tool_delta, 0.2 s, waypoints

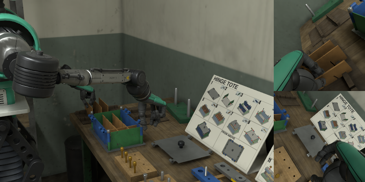R 42 462 1059, 0 100 0, 65 0 76, 31, tips 15 24 124, 24 70 125, 6 70 125, -10 40 66, -22 39 60. L -255 603 1636, 5 100 2, -91 5 -41, 0, tips 15 -38 124, 24 -51 126, 6 -51 125, -10 -40 63, -21 -39 57. Base. Camera 664, 0 31 95, 100 0 0

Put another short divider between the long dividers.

R501500500500500500501t500500500m500500500r500500500l500500500 L500498437500500500500t502483494i498507496m499506497r500500495l500499496 B500500500
